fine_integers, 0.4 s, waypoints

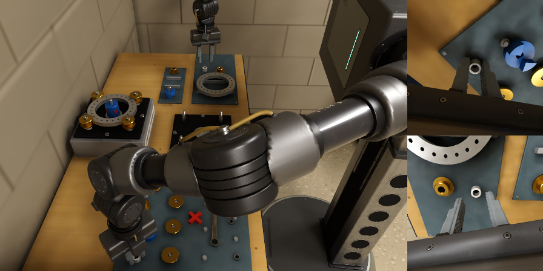R 504 -425 58, 0 0 -100, 95 31 0, 35. L 589 412 16, 0 0 -100, -71 -70 0, 19. Base. Camera 399 752 727, 7 -73 -68, -100 -10 0
50367,-42486,5793,-18498,-25357,-12,3550,58895,41156,1571,-28990,12066,-19,1871,0,0,0

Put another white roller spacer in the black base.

50550,-42667,1511,-18489,-25360,1,3550,58928,41171,1576,-28993,12062,-27,0,1,0,0
